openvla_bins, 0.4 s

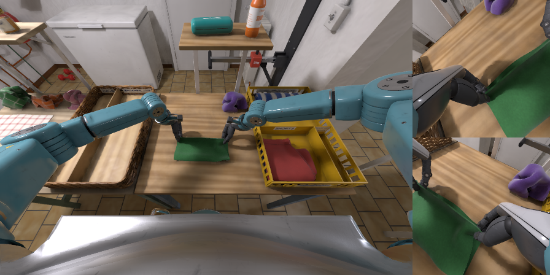R 87 16 646, -33 81 48, -10 -54 84, 0, tips 15 41 123, 21 53 124, 4 56 125. L -132 2 657, 11 85 51, -11 52 -85, 0, tips 16 -39 126, 24 -52 126, 5 -51 126. Base. Head 0 57. Camera 581, 0 -54 -84

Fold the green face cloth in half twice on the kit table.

129 123 128 128 128 128 16 126 112 133 128 140 132 128 134 130 128 124 127 128 128 128 0 127 145 135 129 116 133 127 120 131 128 128 128 128 128
